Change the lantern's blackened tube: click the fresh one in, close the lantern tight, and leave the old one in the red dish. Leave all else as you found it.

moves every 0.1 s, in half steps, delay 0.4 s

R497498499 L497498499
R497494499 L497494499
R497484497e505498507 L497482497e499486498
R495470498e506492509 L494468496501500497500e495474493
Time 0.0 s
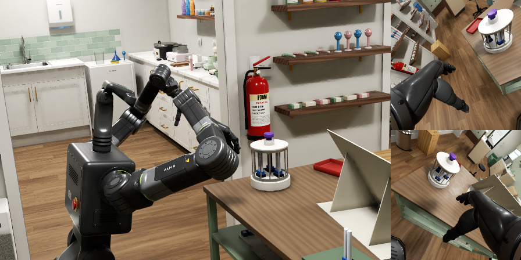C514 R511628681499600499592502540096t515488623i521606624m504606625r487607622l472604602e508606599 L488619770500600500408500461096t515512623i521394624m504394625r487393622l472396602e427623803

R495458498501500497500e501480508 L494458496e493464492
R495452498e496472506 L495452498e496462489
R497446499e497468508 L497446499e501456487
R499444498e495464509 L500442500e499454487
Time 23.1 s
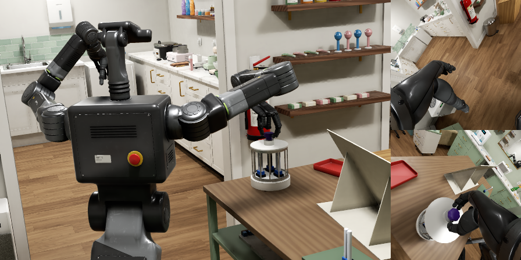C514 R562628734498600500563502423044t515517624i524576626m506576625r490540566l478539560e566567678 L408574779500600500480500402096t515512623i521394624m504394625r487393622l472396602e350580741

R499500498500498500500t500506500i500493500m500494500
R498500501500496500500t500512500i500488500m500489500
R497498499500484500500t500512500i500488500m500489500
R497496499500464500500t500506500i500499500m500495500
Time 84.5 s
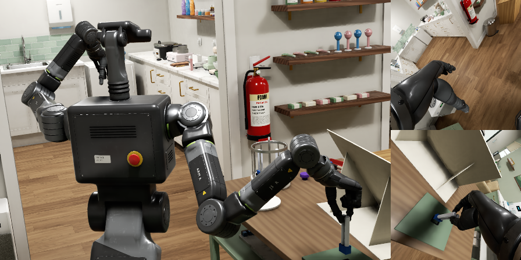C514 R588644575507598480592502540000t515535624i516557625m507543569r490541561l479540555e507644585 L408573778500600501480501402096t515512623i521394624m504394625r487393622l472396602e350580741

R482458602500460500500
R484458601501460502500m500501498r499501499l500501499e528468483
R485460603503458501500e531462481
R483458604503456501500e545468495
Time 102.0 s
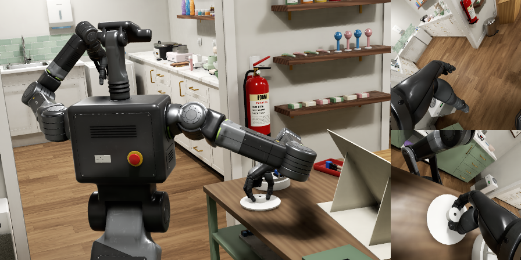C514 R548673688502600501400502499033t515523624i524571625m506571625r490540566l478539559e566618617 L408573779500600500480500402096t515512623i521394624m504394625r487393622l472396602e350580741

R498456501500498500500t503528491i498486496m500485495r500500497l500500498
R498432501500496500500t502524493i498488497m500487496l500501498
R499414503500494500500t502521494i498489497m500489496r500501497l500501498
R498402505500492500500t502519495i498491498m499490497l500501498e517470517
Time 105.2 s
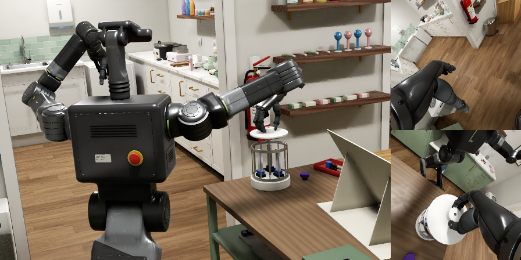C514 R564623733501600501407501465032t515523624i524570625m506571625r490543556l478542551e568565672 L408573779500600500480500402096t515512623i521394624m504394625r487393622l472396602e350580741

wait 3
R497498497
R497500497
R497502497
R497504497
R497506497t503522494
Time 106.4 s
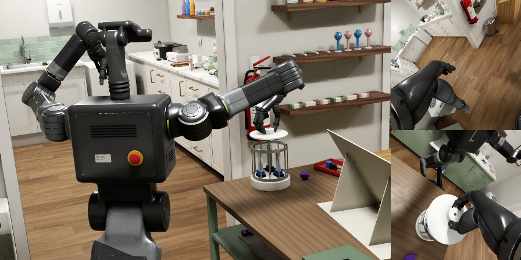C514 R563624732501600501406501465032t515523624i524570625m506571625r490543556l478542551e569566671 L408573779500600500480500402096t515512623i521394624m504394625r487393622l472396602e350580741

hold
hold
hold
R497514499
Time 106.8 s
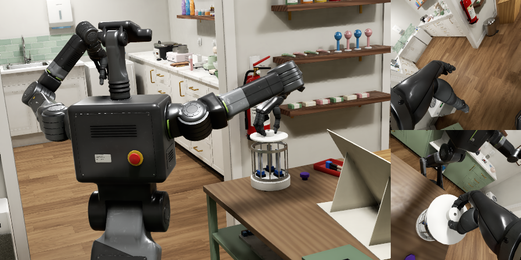C514 R564626732501600501407501465032t516523624i524570625m506571625r490543556l478542551e569566672 L408574779500600500480500402096t515512623i521394624m504394625r487393622l472396602e350580741

R497532499
R499538498
R499532498
R499518496
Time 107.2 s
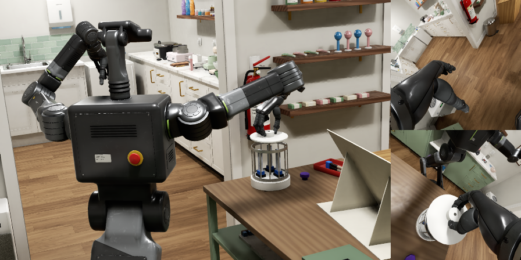C514 R564627732501600502407501465032t516523624i524570625m506571625r490543556l478542551e569567672 L408573779500600500480500402096t515512623i521394624m504394625r487393622l472396602e350580741

hold
Rt501523494
hold
Rt501518496i499492499m500492498
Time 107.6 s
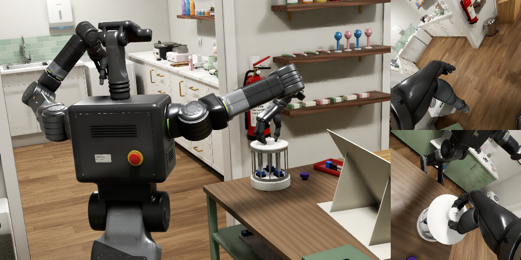C514 R564635732501600501406501465032t516523624i524570625m506571625r490543556l478542551e569569673 L408574779500600500480500402096t515512623i521394624m504394625r487393622l472396602e350580741

Rt501506499i500497500m500497500
Rt501500500i500501500m500501500
Rt501499500
R497494499t500499500i500502500m500502500
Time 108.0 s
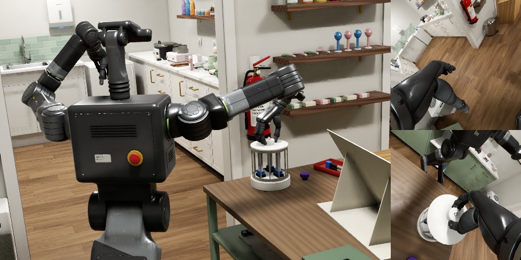C514 R564635732501600502406501465032t515523624i524570625m506571625r490543556l478542551e569569672 L408574779500600500480500402096t515512623i521394624m504394625r487393622l472396602e350580741

R499476498t500498500i500502500m500502500
R502454499500504500500t500494500i500505500m500505500r500499501l500499501
R514446503500518500500t500489500i500511500m500510500r500499502l500500503
R529452508500536500500t500490500i500510500m500509500r500498506l500499504
R540466510500546500500m500506500r500499504l501497504
R548480513500550500500l501498505
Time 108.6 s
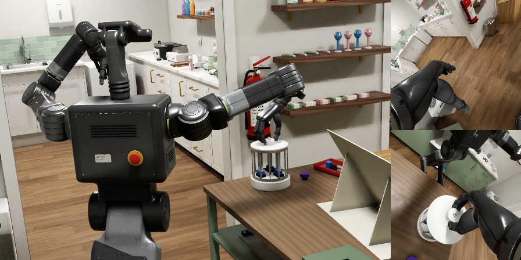C514 R564632732501600501406501465038t515520625i524573626m506574625r490543556l478542551e569569672 L408574779500600500480500402096t515512623i521394624m504394625r487393622l472396602e350580741

R551490514500552500500r501498503
R548494513499552498500
R546496512499552498500r500499503l500500502
R546496512502552499500
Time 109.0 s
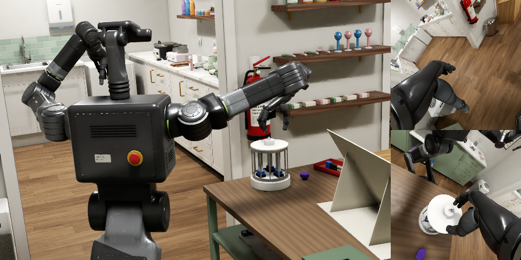C514 R571623734501600501400501491059t515510625i524584626m507584625r490541561l478539556e570567670 L408573779500600500480500402096t515512623i521394624m504394625r487393622l472396602e350580741

R545498510502552499500
R546500512502554499500r500501501
R548506513499554498500r500501501
R548514513499550498500
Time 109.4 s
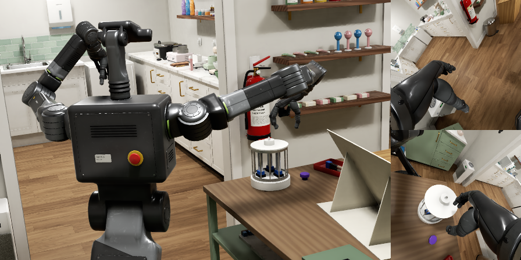C514 R581623737501600500404501529060t515509625i524584626m507584625r490539564l478539559e571568667 L408574779500600500480500402096t515512623i521394624m504394625r487393622l472396602e350580741

R541524512502544499500
R531530507502538499500
R515520500500522500500
R502506499
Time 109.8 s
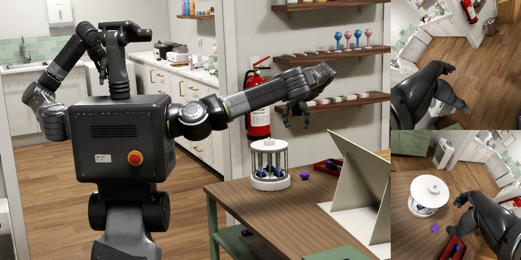C514 R592624740501600499423502564060t515509625i524584626m507584625r490540566l478539560e572570664 L408573779500600500480500402096t515512623i521394624m504394625r487393622l472396602e350580741

R496498500501500497500
hold
R497496497
hold
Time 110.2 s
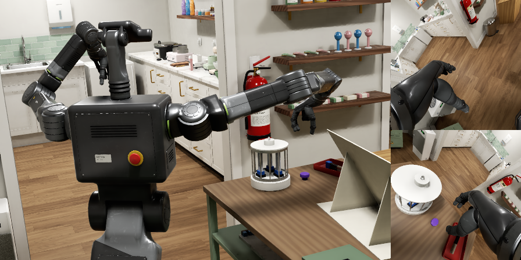C514 R598629741501600499439501579060t515509625i524584626m507584625r490540566l478539560e573572662 L408573779500600500480500402096t515512623i521394624m504394625r487393622l472396602e350580741

R502496493 B500500501
R505496490500502500500 B500500504
R506496483500504500500 B500500507
R506496478500504500500 B500500509
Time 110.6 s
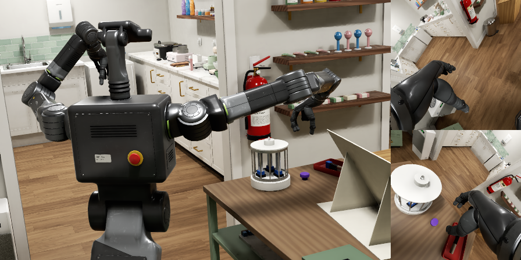C514 R597629741502600499439502579060t515509625i524584626m507584625r490540566l478539560e573572661 L408574779500600500480500402096t515512623i521394624m504394625r487393622l472396602e350580741

R511498472500504500500 B500500511
R515498466500506500500 B500500514
R517496461500506500500 B500500516
R518496458500506500500 B500500518
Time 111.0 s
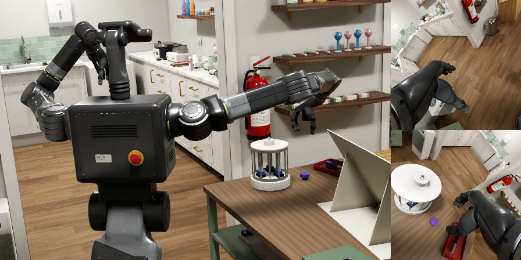C514 R598629741502600499439501579060t515509625i524584626m507584625r490540566l478539560e574572661 L406573779500600500481500402096t515512623i521394624m504394625r487393622l472396602e349580740

R521498455500508500500 B500500519
R524498452500510500500 B500500521
R524496447500510500500 B500500522
R526496445500508500500 B500500523
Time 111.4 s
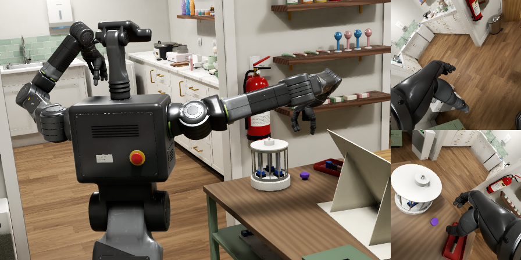C514 R598629741501600499439501579060t515509625i524584626m507584625r490540566l478539560e575575659 L400573777500600500486500401096t515512623i521394624m504394625r487393622l472396602e344580735

R526498445499508498500 B500500523
R526498445499510498500 B500500524
R524496447500510500500 B500500524
R525496449498508501500 B500500523
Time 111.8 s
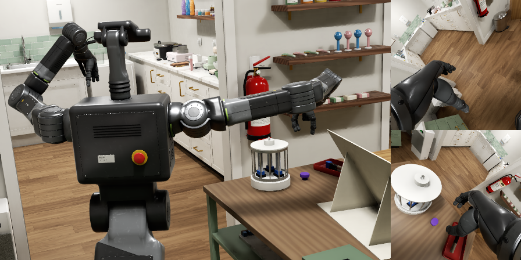C514 R598629741501600500440501580060t515509625i524584626m507584625r490540566l478539560e576580658 L393573774500600500492500400096t515512623i521394624m504394625r487393622l472396602e341580730

R523498450498508501500 B500500522
R523498450500508500500 B500500522
R522498453500508500500 B500500521
R520496458497508499500 B500500519
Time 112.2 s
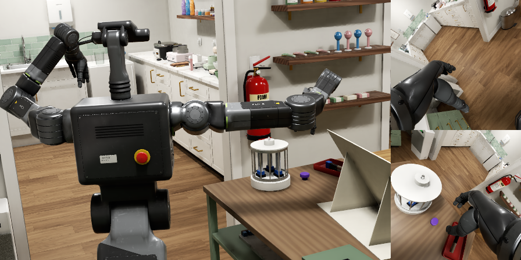C514 R598629741501600500439501580060t515509625i524584626m507584625r490540566l478539560e577592658 L385573771500600500499500400096t515512623i521394624m504394625r487393622l472396602e335580723

R517498461497508499500 B500500517
R515498466 B500500515
R514498471500504500500 B500500513
R512496476500504500500 B500500510
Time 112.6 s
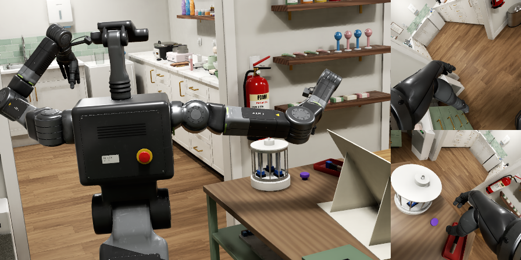C514 R598629741501600500439501579060t515509625i524584626m507584625r490540566l478539560e576603662 L378573767500600500505500400096t515512623i521394624m504394625r487393622l472396602e331580716

R508498482500504500500 B500500507
R504498488 B500500505
hold
hold
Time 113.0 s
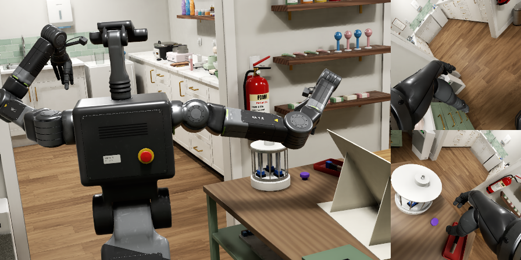C514 R598629741501600500439501579060t515509625i524584626m507584625r490540566l478539560e574608666 L373573764500600501509500400096t515512623i521394624m504394625r487393622l472396602e328580711

R497500499
R497518499500494500500
R497540499500486500500
R498560501500480500500
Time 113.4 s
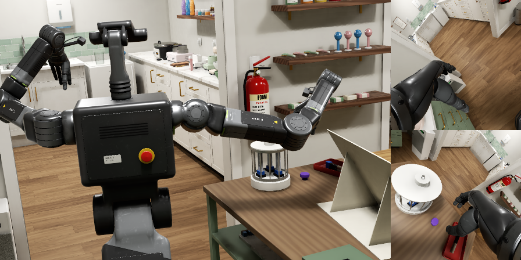C514 R598629740501600500439501579060t515509625i524584626m507584625r490540566l478539560e574610667 L371573763500600501511501401096t515512623i521394624m504394625r487393622l472396602e327580709

R496574501500478500500
R496584501500476500500
R496588500500476500500
R498584501502484499500
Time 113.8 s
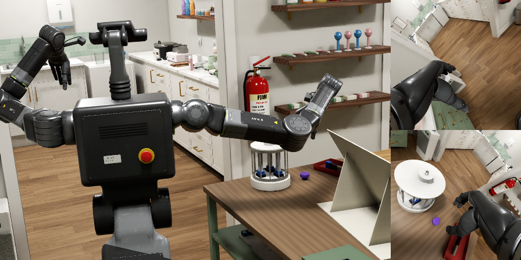C514 R598635740501600500434501575060t515509625i524584626m507584625r490540566l478539560e574611667 L371573763500600501511501401096t515512623i521394624m504394625r487393622l472396602e328580709

R498578501e495514504
R498562501e495514504
R498544501e496512506
R498524501e498510505
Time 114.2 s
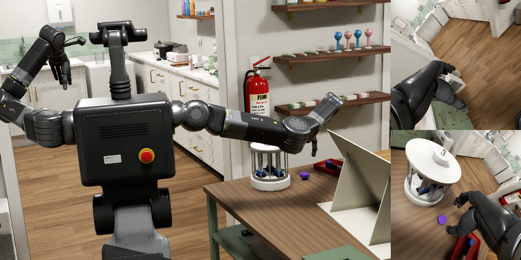C514 R598654741501600499422501563060t515509625i524584626m507584625r490540566l478539560e573613669 L372573763500600501511501401096t515512623i521394624m504394625r487393622l472396602e328580709

hold
hold
hold
hold
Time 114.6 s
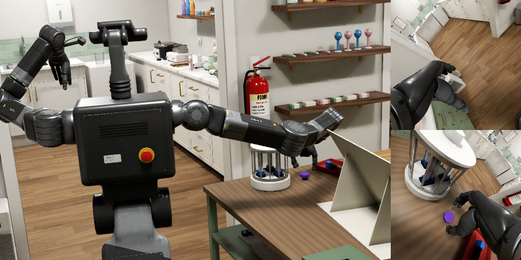C514 R598666741501600500422501562060t515509625i524584626m507584625r490540566l478539560e572616670 L371573763500600501511501401096t515512623i521394624m504394625r487393622l472396602e327580709

hold
hold
R498498501
hold
R498496501
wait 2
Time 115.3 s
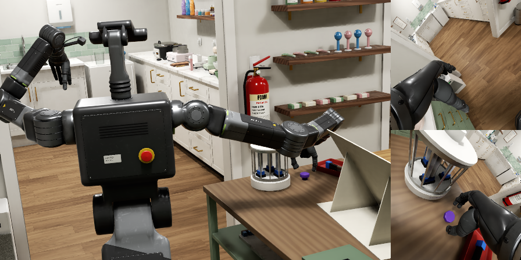C514 R598667741501600500422501562060t515509625i524584626m507584625r490540566l478539560e572616670 L371573763500600501511500401096t515512623i521394624m504394625r487393622l472396602e327580709

hold
R497512499t500505500i500495500m500495500
R497528497
R499534496t500505500m500495500
R499528498t500503500
R497518499t500511499i499494500m500494499r500500498l501500498
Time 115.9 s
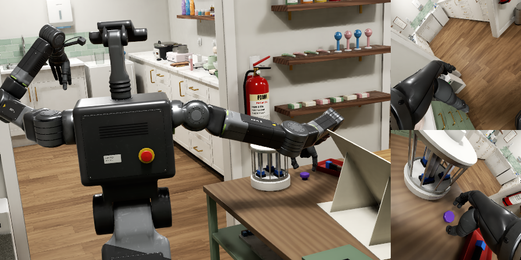C514 R598667741501600500422501562060t515509625i524584626m507584625r490540566l478539560e572617670 L371573763500600501511500401096t515512623i521394624m504394625r487393622l472396602e327580709

Rt500501500i500498500m500499500r500500501l501500500
Ri500501500m500501500r500500501
Rm500503500
hold
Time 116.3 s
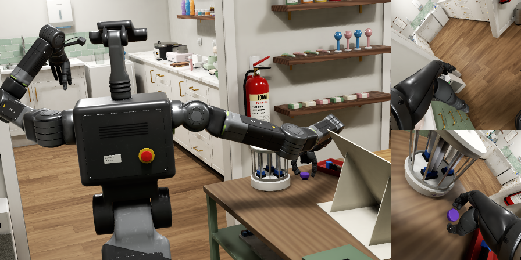C514 R598673741501600500422501562049t515514625i524579626m506578626r490540566l478539560e571619671 L372573763500600501511500401096t515512623i521394624m504394625r487393622l472396602e327580709

Re508484499
Re511470496
Re514464497
Rt500502500i500498500m500499500e513464499
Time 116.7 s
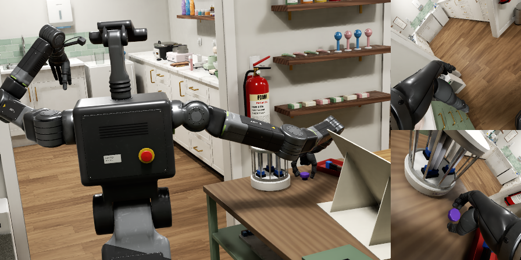C514 R598674741501600500422501562047t515516625i524578626m506578625r490540566l479539560e570619671 L371573763500600501511500401096t515512623i521394624m504394625r487393622l472396602e327580709

Rt500508500i500493500m500494500
Rt500512500i500488500m500488500
Rt500508500i500492500m500492500
R497496499t501512497i499494498m500495498r500500499l500500499
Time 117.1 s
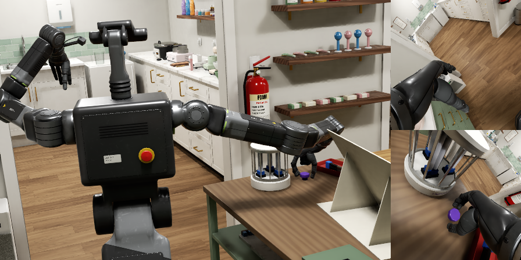C514 R598674741501600500422501562048t515516625i524578626m506578625r490540566l479539560e573612670 L372573763500600501511500401096t515512623i521394624m504394625r487393622l472396602e327580709

Rt502527491i498488496m499490495r500500497l500500497
Rt504539483i498481494m499483493
Ri498480494m499482493r500500497l501500497
R497496499t504537483i497478493m500481492r500500497l501501497
